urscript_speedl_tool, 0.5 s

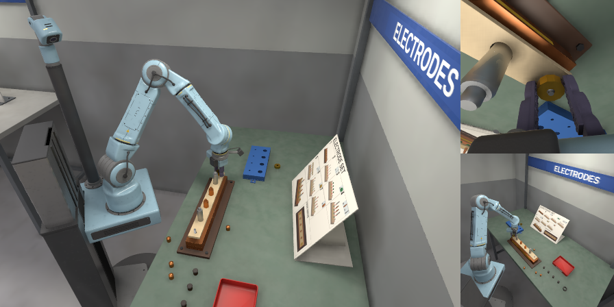R -51 786 1003, 0 100 0, -59 0 81, 28. Base. Camera 1734, -1 56 83, 100 1 0

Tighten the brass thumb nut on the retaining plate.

speedl(in_tool([0.013, 0.002, 0.000, 0.00, 0.00, 1.02]), a=5)
rq_move(255)
set_base([0.000, 0.000, 0.000])
